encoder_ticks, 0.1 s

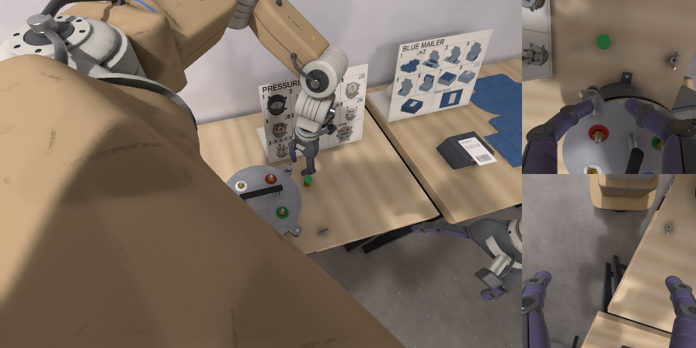R joints 92 5 -97 80 -84 3 76, 399 -94 318, 0 0 -100, 0 100 0, 126, tips 0 -74 146, 0 74 147. L joints 89 37 -121 103 -59 -8 -124, 352 286 208, 0 -1 -100, -14 -99 0, 34, tips 0 26 146, 0 -25 146. Torso joints 706. Base. Head 55 60. Camera 55 56 778, 28 41 -87, 82 -57 0
3094,2103,945,2962,1097,2081,2908,126,0,-74,146,0,74,147,3059,2469,672,3217,1379,1960,633,34,0,26,146,0,-25,146,706,0,0,2048,2673,2730

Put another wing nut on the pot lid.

3099,2103,948,2965,1092,2085,2910,126,0,-74,146,0,74,147,3047,2432,710,3208,1346,1959,944,36,0,27,146,0,-26,146,702,0,0,2048,2673,2730
